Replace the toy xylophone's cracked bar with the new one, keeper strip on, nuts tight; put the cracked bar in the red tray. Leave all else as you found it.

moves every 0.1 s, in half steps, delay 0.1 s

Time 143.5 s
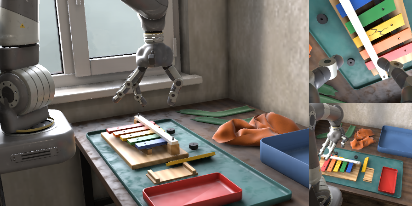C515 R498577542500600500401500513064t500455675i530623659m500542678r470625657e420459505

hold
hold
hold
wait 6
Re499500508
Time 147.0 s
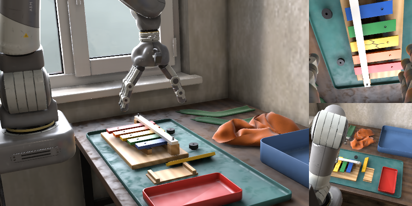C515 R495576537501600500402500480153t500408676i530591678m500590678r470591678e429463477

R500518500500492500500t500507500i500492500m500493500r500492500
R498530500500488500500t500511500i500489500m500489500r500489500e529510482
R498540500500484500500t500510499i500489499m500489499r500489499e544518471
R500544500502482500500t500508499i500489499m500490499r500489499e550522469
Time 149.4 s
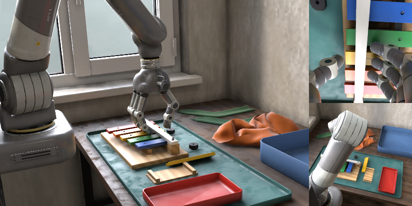C515 R494595537500600500408500462050t500457676i530525678m500530678r470525678e447470471

Rt500505500i500495500m500495500r500495500
Rt500505500i500495500m500495500r500495500
Rt500506500i500495500m500495500r500495500
Rt500506500i500495500m500495500r500495500
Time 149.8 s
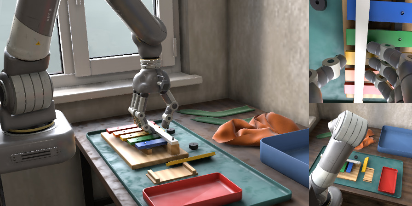C515 R494595537500600500408500462038t500463676i530518678m500524678r470519678e447470471

Rt500506500i500499500m500495500r500500499
Rt500506500m500495500r500501500
Rt500506500i500501500m500495500
Rt500506500m500495500
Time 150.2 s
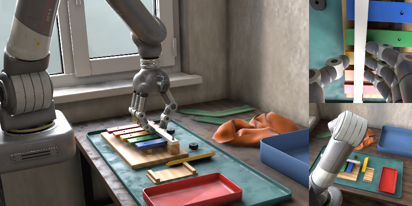C515 R494595537500600500408500462026t500469676i530517678m500518678r470519678e447470471

Rt500506500m500499500
Rt500506500
Rt500505498i500496499m500496498r500497499
R500502500500498500500
Rt500506498i500495499m500494499r500495499
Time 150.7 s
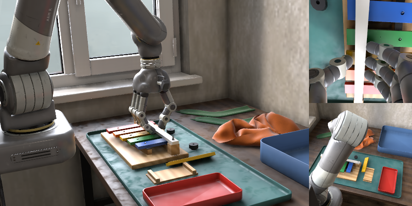C515 R494595537500600500408500462021t500474677i530518679m500518679r470519678e447470471

hold
Rt500504499i500496499m500495499
Rt500505499i500495499r500496499
Rt500505498i500495498m500494498
Rt500506498
R502500500t500507498i500495498r500496498
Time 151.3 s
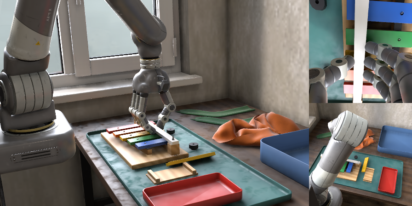C515 R494595537500600500408500461016t500477675i530516678m500516678r470516678e447470471

R502496500i500494498m500493498r500495498
R502492502t500508497
R502490502t500509497
R502488502m500493497r500494498
R502486500t500510496i500493497m500492497
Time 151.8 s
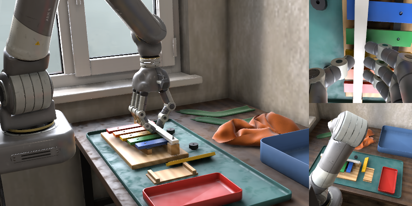C515 R494594537500600500408500461015t500477675i530516678m500516678r470516678e446470471

R502486500
R502488502t500512496i500492497m500492497r500493498
R502488502
R502488500t500513495m500491496r500493497
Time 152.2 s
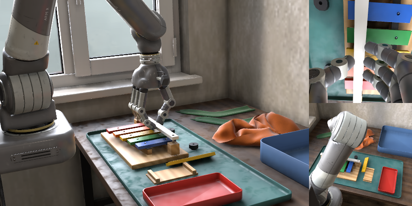C515 R494592537500600500408500461015t500477675i530515678m500515678r470516678e444469471

R502488500e499504486
R500490500t500516494i500491497m500489496r500491497e505508480
Re509508483
R500496500t500517493i500490496
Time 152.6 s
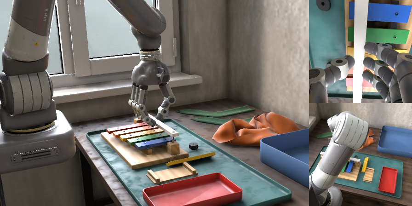C515 R494589537500600500408500461015t500477675i530515678m500515678r470515678e445470467

hold
hold
hold
R502490500
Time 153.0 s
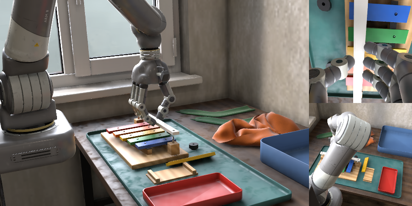C515 R494589537500600500408500461014t500477675i530515678m500515678r470515678e445470467

R502478498500502500500
R503466490500508500500
R503462478500516500500
R506474466500526500500
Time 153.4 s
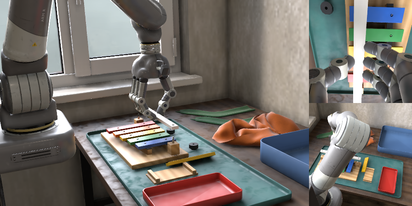C515 R495583536500600500406500465014t500477675i530515678m500515678r470515678e442470466

R509490459500532500500
R509498455500534500500
R509500455500534500500e486508475
R511502453500534502500e494514466
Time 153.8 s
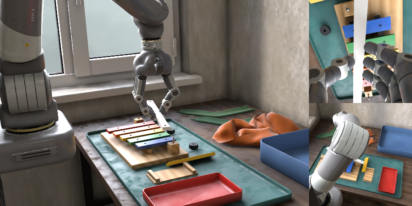C515 R497581526501600500401501488014t500477675i530514678m500515678r470515678e435469462

R511504453500534502500
R511502453498534500500
R507500454498534500500
R507500454498536500500
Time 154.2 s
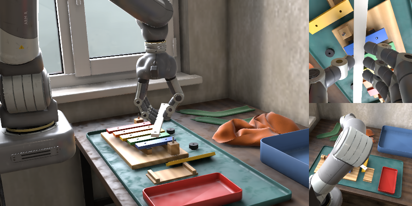C515 R499581515500600500402500518014t500477675i530514678m500515678r470515678e430471457

R507502454500536500500i500491497
R509502457500534500500
R509502455498534500500
R509500455498534500500
